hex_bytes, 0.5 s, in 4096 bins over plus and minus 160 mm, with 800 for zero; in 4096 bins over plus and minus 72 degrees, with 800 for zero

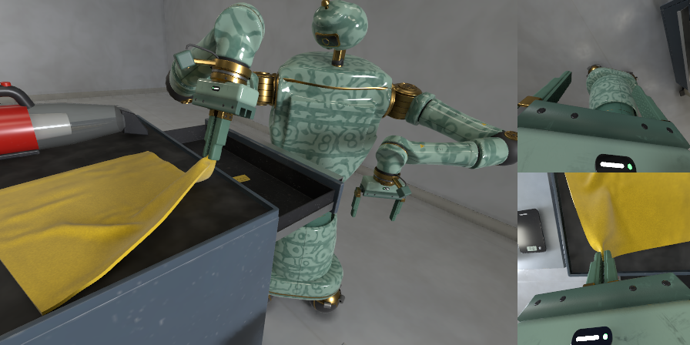R -69 193 448, -18 94 -30, -76 6 65, 4. L 391 467 690, 0 100 0, -100 0 6, 110. Camera 1241, 3 45 89, 100 -8 0

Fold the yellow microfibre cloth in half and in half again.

893CA563B869805821FBB800801800800800800000
